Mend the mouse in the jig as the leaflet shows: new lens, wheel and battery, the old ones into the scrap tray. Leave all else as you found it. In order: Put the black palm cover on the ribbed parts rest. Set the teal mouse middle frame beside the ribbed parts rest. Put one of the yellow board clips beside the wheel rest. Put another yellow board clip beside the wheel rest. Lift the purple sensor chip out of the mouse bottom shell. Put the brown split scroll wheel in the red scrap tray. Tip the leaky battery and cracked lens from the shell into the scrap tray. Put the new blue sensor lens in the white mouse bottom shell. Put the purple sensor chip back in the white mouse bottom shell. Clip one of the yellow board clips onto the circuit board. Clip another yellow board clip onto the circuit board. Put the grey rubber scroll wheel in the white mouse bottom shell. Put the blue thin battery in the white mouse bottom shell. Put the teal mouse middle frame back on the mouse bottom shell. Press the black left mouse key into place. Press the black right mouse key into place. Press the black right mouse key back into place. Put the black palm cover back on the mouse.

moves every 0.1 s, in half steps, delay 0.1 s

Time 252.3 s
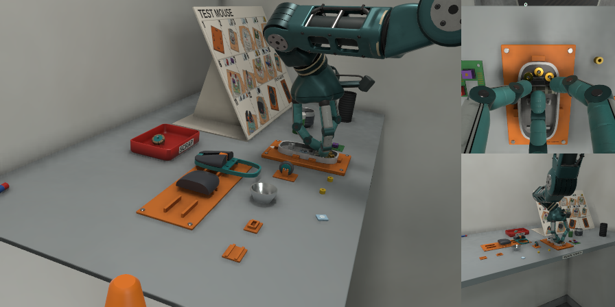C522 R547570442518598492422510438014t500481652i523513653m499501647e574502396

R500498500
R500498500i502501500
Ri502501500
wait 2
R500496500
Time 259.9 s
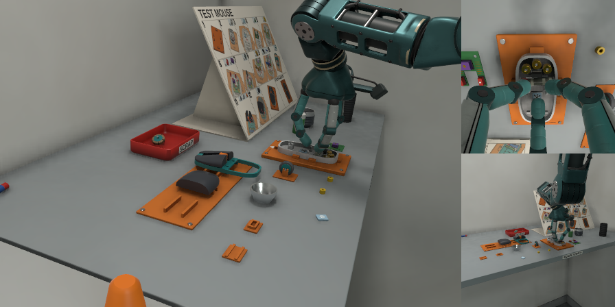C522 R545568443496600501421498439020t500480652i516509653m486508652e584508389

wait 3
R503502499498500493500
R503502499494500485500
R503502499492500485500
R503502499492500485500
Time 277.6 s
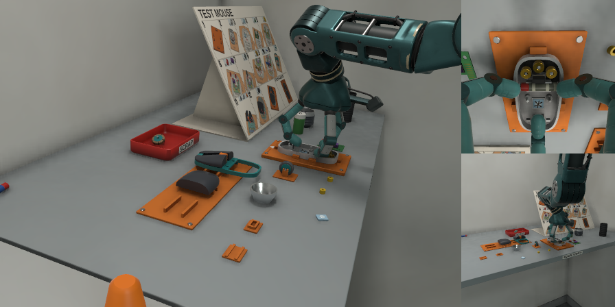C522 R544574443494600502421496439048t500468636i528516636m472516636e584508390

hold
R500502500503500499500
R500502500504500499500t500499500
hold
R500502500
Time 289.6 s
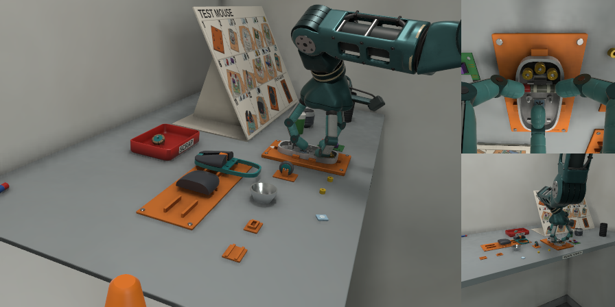C522 R545573443495600504421498439036t500473639i527516638m482510642e585508389

Rt500500501m503498501
R498498499t500500499i498499500
R498496499
Rt500500499i499499501m503499501
R500496500
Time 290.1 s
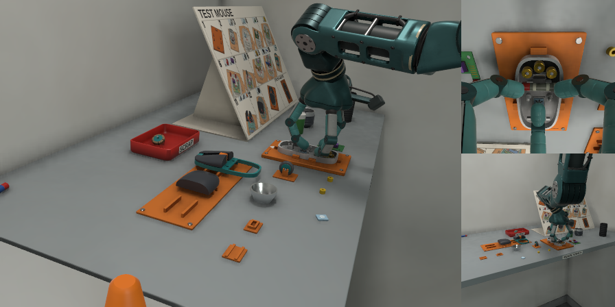C522 R545573443494600504421498439033t500473639i526515638m485509643e585508389

R502496501t500500501m501500501
Rm499500502
Rt500500501
Rt500500501m499501502
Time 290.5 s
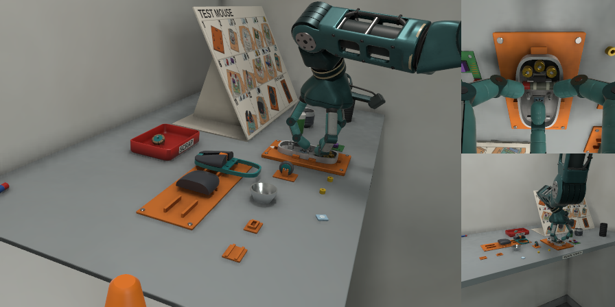C522 R545572443494600504421498439032t500473640i525514639m485509645e585508389

Rm498501502
hold
Rm498501502
Rm498501502
hold
Rm498501502
R500498500t500497497i502501498m495503495
R500496500t500495497i504502498m490506488
R498492499
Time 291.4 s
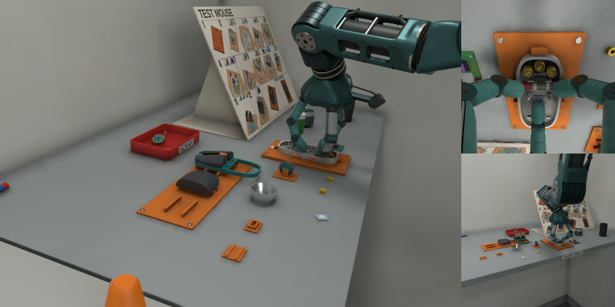C522 R545572444494600504421498439036t500472640i525515639m481511649e585508389

R498490499t500497499
R498492499
R498496499
hold
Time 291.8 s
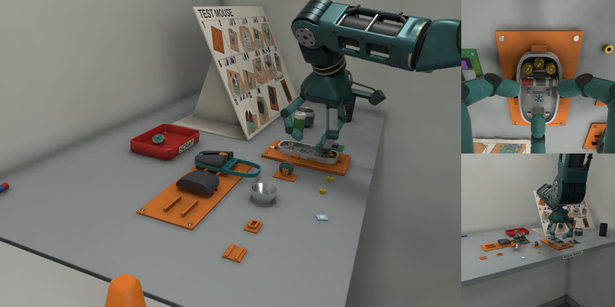C522 R545570443494600504421498439049t500467637i529517637m472516637e585508389

hold
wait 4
R500504500
R500510500
R500512500
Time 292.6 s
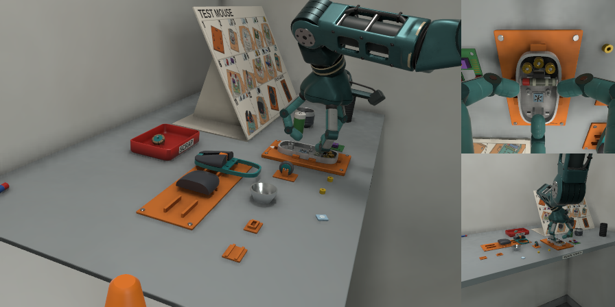C522 R544571443494600504421498439049t500467637i529517637m472516637e585508389

R500512500
R500510500
R500506500
R500506500
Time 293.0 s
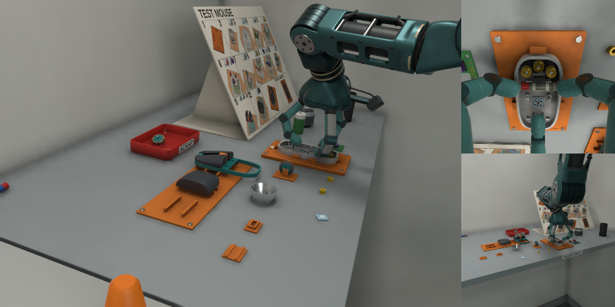C522 R544573443494600504421498439049t500467637i529517637m472516637e585508389

hold
R500502500
Ri500500501
hold
hold
Rt500505499i495497500m504498499
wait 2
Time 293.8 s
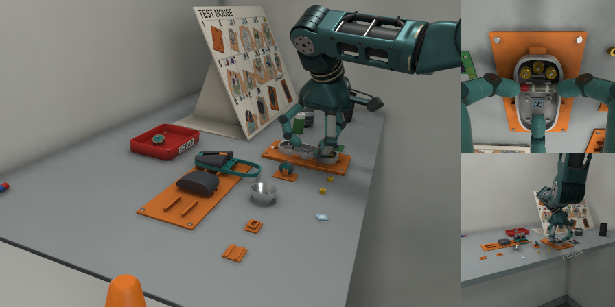C522 R544574443494600504421498439047t500468637i528516637m472516637e584508389

Rt500497501i499500500m505497500
Rt500496501
Rm504497500
Rm505497500
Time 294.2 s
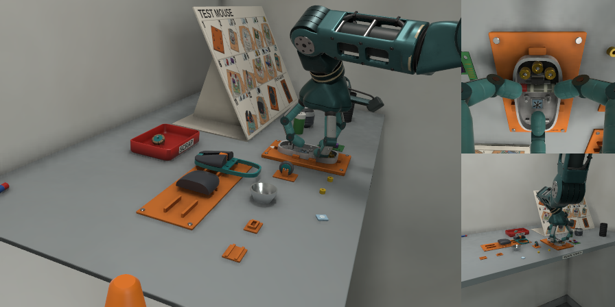C522 R544574443494600504421498439041t500469637i526515637m478513637e584508389

hold
Rm505497500
Rm505497500
Rm505497500
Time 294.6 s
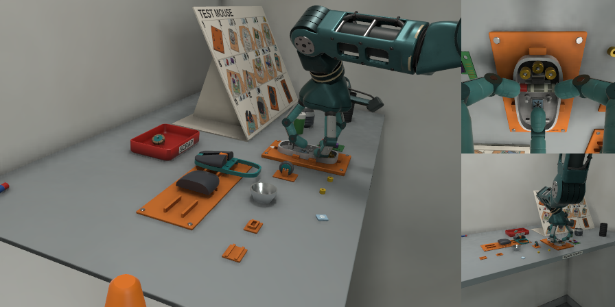C522 R544574443494600504421498439038t500468637i526515637m482510637e584508389

Rm505497500
Rm505497500
Rm505497500
Rm505497500
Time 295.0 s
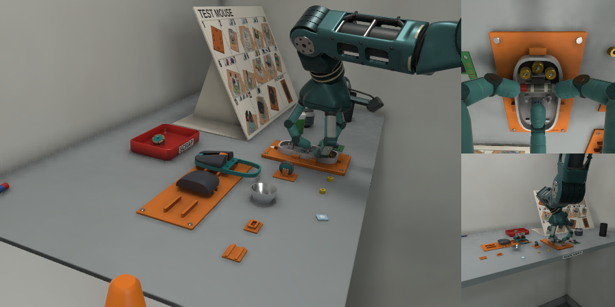C522 R544574443494600504421498439034t500468637i526515637m488507637e584508389

Rm505497500
Rm505497499
Rt500501500i497498499m502499498
Rt500502499i496498498m501499497
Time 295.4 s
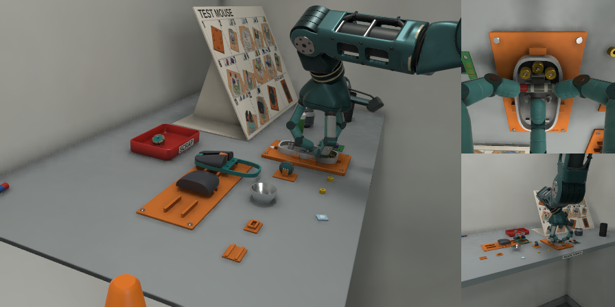C522 R544574443494600504421498439029t500468637i526515637m494503637e584508389

Rt500503499i495497498m501499498
Rt500502498
hold
hold
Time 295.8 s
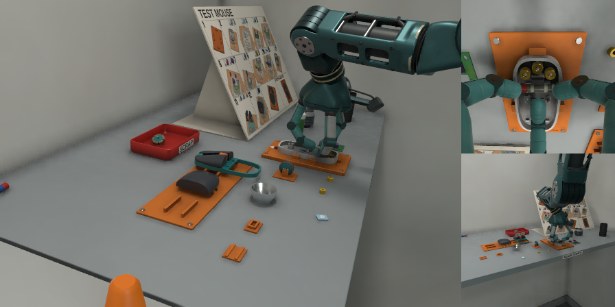C522 R544574443494600504421498439024t500470636i523513635m496502634e584508389

hold
hold
hold
hold
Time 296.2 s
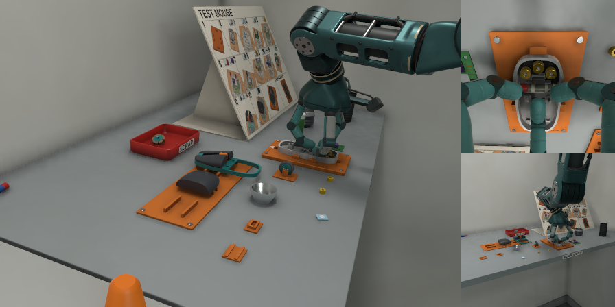C522 R544574443494600504421498439022t500471635i521512635m496502634e584508389

Rt500498502i500500502m500500502
Rt500501502i498499502
Rt500501501i497498502
Rt500497502
Ri496498500
Ri496498500
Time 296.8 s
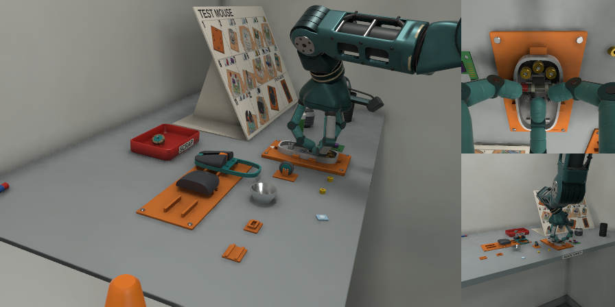C522 R544574443494600504421498439021t500470637i519511636m496502636e584508389

Ri496498500
Ri496498500
Ri496498500
Ri496498500
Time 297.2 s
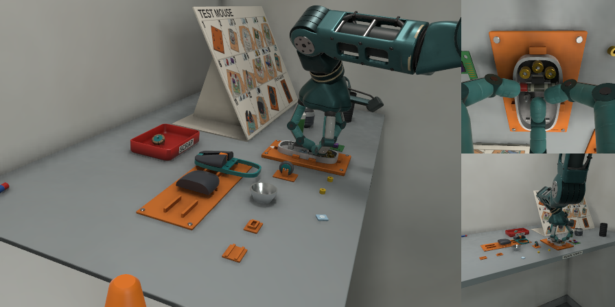C522 R544574443494600504421498439019t500468637i514508636m496502636e584508389

Ri496498500
Ri496498500
Ri496498500
R500500500t500507499i512507500m481511500
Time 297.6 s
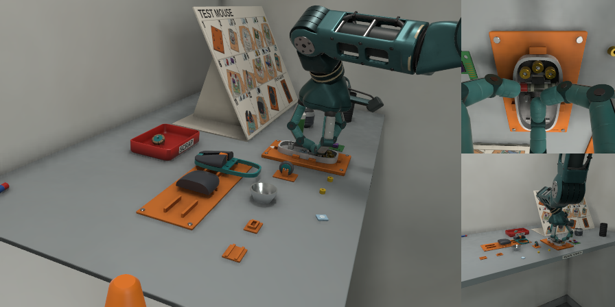C522 R544574443495600504421498439015t500468637i510506636m496502636e584508389

R498494499t500502499i518510500m480511500
R498490499t500500499m480512500
R499488497t500497499
R499490497500494500500
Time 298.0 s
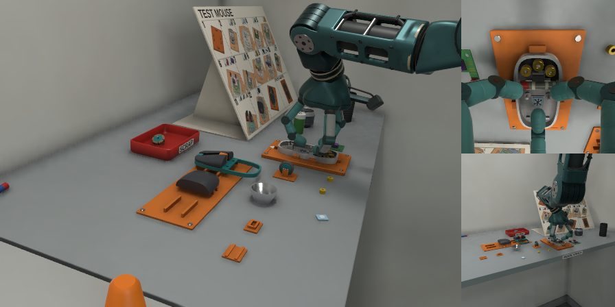C522 R544572443494600504421498439038t500471637i524514636m478512636e584508389

R497492497501482498500t500498500
R497492497499472497500t500499500
R497494497499464497500
R497496497501462498500
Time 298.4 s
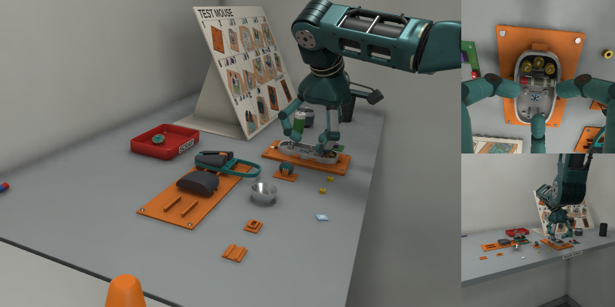C522 R544570443495600503429499430047t500468636i527516637m473516637e586508387

R497496497501462498500
R497496497501462498500
R495496496501462498500
R495498496499462497500
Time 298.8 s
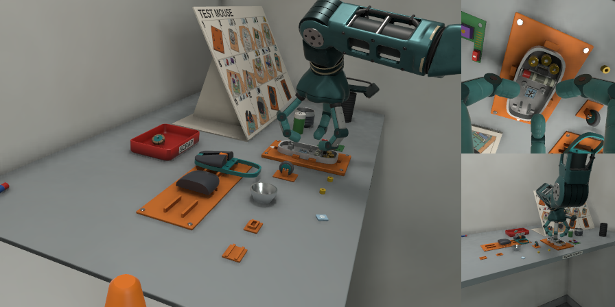C522 R543570442496600502452500412047t500468636i527516637m473516637e589510385

R495498496499462497500
R497498497500462500500
R497500497500462500500
R497502497501462498500
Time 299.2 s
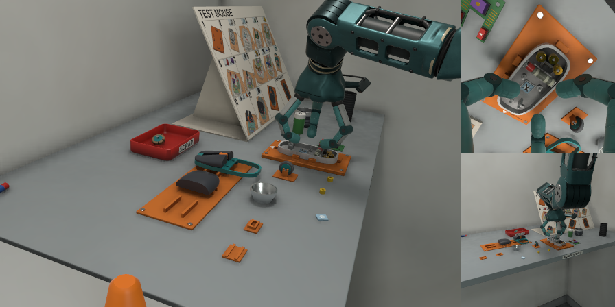C522 R542569441498600500480500402047t500468636i527516637m473516637e592511383

R497504497501462498500
R497504497501466498500
R496504499500476500500
R498506499500488500500
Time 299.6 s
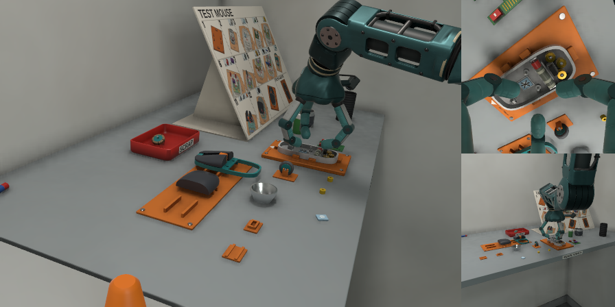C522 R541570440500600500508500400047t500468636i527516637m473516637e594511381

R501508498
R501508498
R500504500500500500500
hold
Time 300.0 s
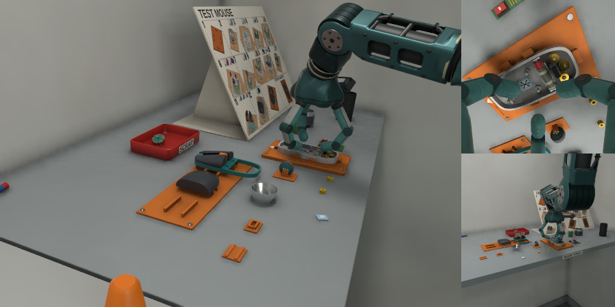C522 R541571440500600500513500401047t500468636i527516637m473516637e595511381

hold
R501504498
R501508498
R501510498
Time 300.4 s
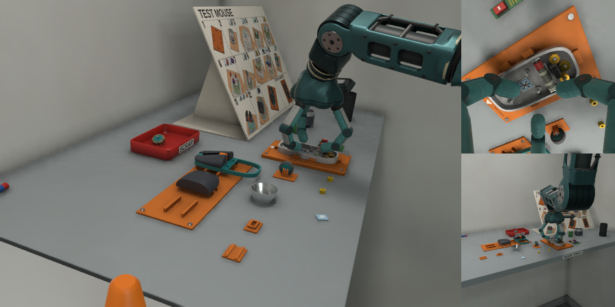C522 R541572440500600500513500401047t500468636i527516637m473516637e595511381

R500510500
R500508500
R502506501
R502504501
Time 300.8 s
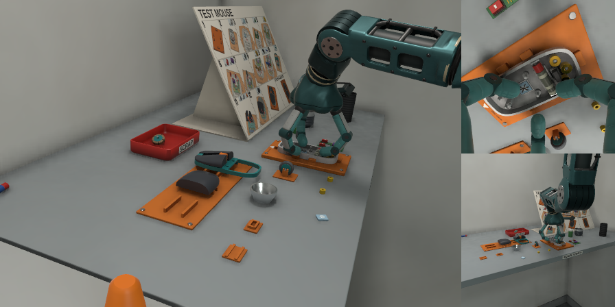C522 R541574440500600500513500401047t500468636i527516637m473516637e594511381

R500504500
hold
hold
hold
R497502501
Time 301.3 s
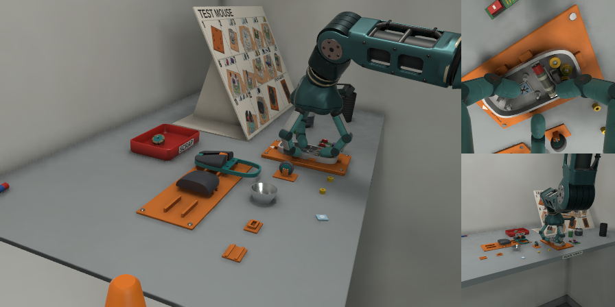C522 R541574440500600500513500401047t500468636i527516636m473516637e594511381

R495502503
R495502503
R495502503i501501501
hold
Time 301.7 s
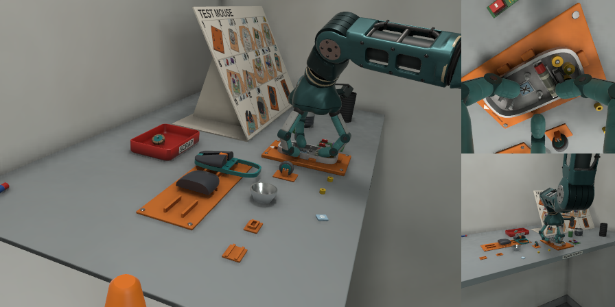C522 R541575440500600500513500401047t500468636i527516636m473516637e594511381

hold
hold
hold
hold
hold
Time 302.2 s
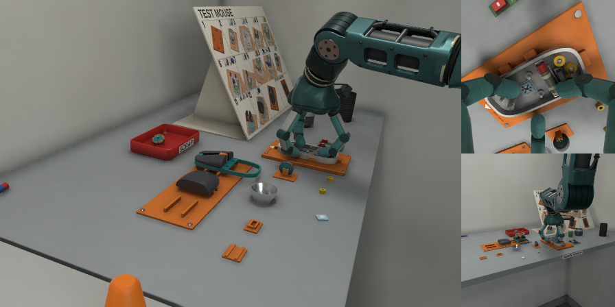C522 R540575441500600500513500401047t500468636i528516636m473516637e593511381

R500500500i500500501
hold
R500498500
R498496499
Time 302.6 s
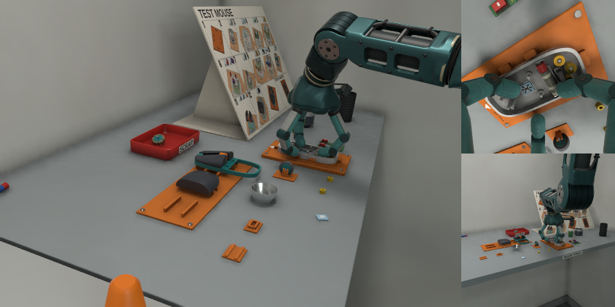C522 R540574441500600500513500401047t500468636i528516637m473516637e594511381

hold
R497496501
Ri500500499
R499496502
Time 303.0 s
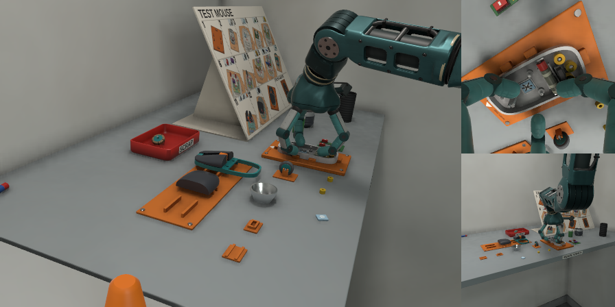C522 R540574441500600500513500401047t500468636i528516637m473516637e593511381

hold
hold
hold
R501492498
R501484498500498500500
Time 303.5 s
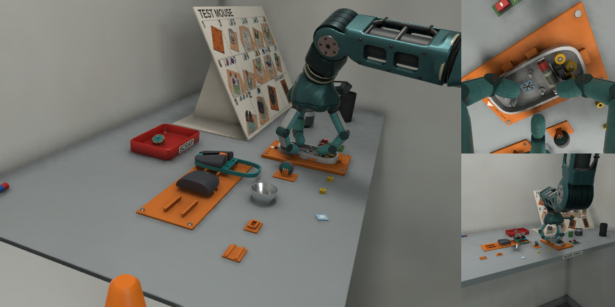C522 R540573441500600500513500401047t500468636i528516636m473516637e593511382

R503484497500490500500
R504484495500482500500
R504486493500478500500
R506486494500476500500
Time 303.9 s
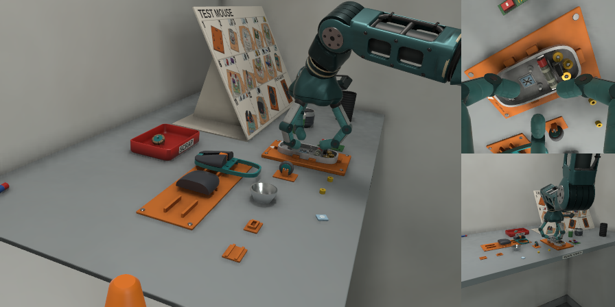C522 R540570440500600500520500402047t500468636i528516636m473516637e595511381

R506488494500476500500
R507490492500476500500
R509494492500476500500
R509494492500476500500
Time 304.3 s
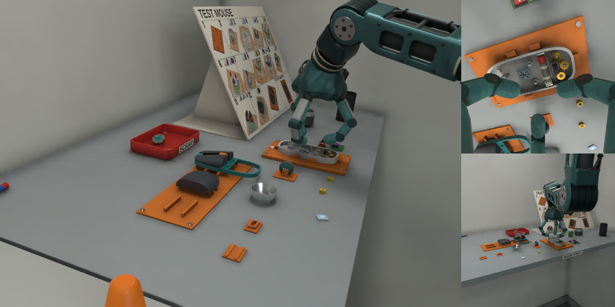C522 R542567439500600500538500407047t500468636i528516636m473516637e598512378

R509494492500476500500
R509496492500476500500
R508498494499480502500
R506498496500484500500
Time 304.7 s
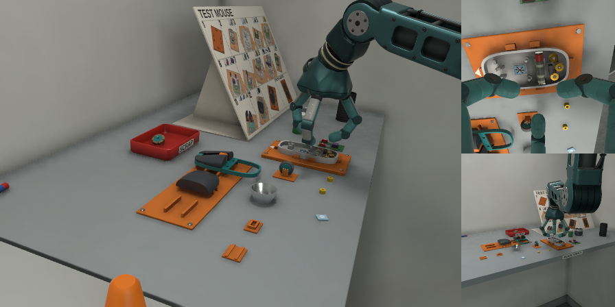C522 R544566437500600500554500416047t500468636i528516636m473516637e601512376

R503500497500492500500
hold
R500500500
hold
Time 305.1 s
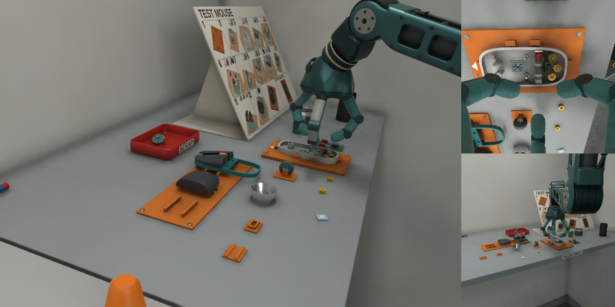C522 R544566436499600500560500420047t500468636i528516636m473516637e602512375

Rt500506503i495497502m505497502
Rt500509504i495497503
Rt500510503i495497503m505497503
Rt500509501i495497502m505497502
Ri495497502m505497502
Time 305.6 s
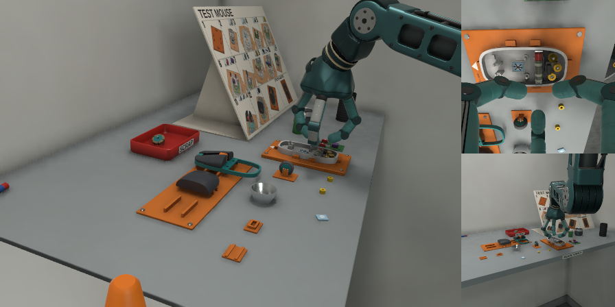C522 R544566436499600500560500420034t500478640i523513639m477513639e602512375

Rt500503501i495497502m504498502
Ri495497502m502499503
Rt500500501i496498502m500500503
Rt500499502i499499503m498501504
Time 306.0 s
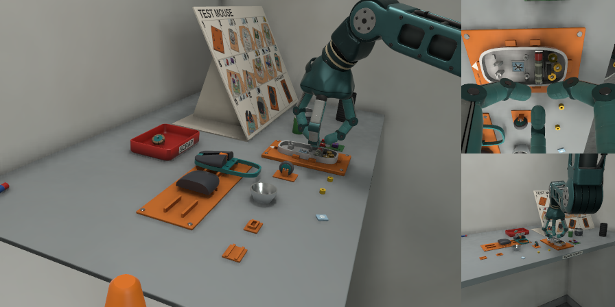C522 R544566436499600500560500420023t500482641i518510642m481511643e602512375

Ri501500503m497502504
Ri502501503m497502503
Rt500500501i503502503m497502503
Rt500500501i503502503m496502503
Rt500499502i503502503m497502503
Rt500496504i503502503m496502503
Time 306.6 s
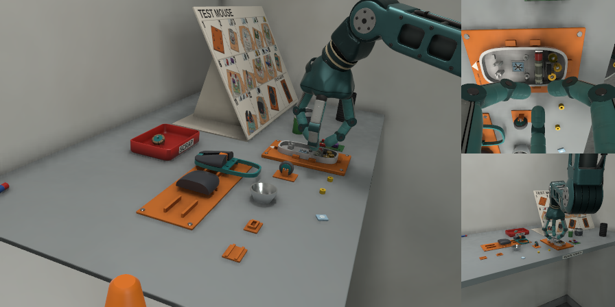C522 R544566436499600500560500420029t500481643i520511647m477514648e602512375

Rt500492507i503502503m497502503
Rt500493506i503502503m497502502
Rt500494505
hold
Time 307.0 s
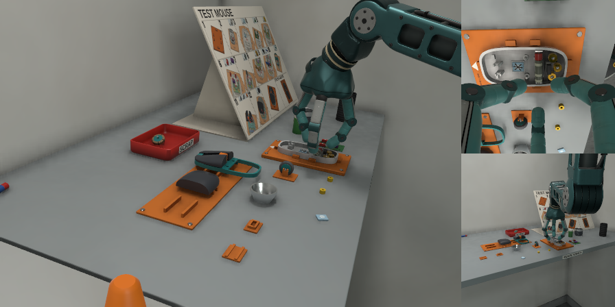C522 R544566436499600500560500420041t500474650i524514651m472516652e602512375

Ri501500501
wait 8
Rt500510500i493496500
Rt500508502i494497501
Rt500509501i494497501
Rt500510499i494497501
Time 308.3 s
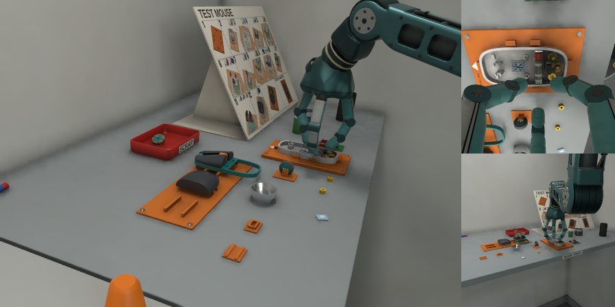C522 R544566436499600500560500420037t500477653i521512653m472516652e602512375

Ri493496500
Rt500506499i492495499
hold
hold
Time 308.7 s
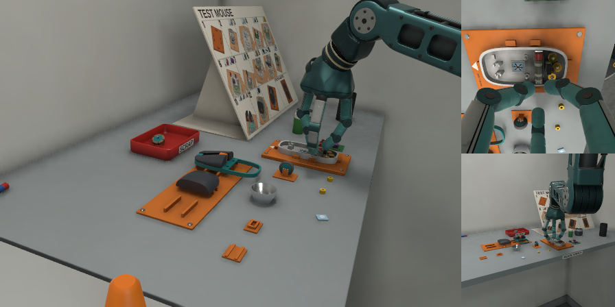C522 R544566436499600500560500420025t500487653i514508654m472516652e602512375

hold
R500506500
R502512501
R502514501
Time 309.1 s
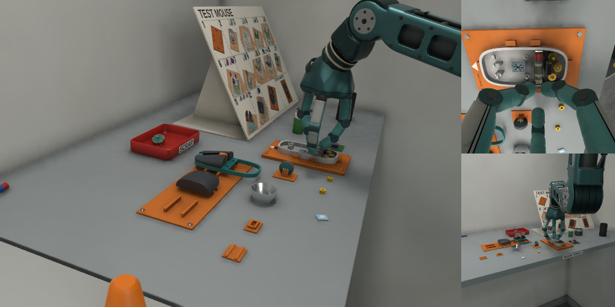C522 R544566436499600500560500420022t500488653i511506653m472516652e602512375

R502512501
R502508501
hold
hold
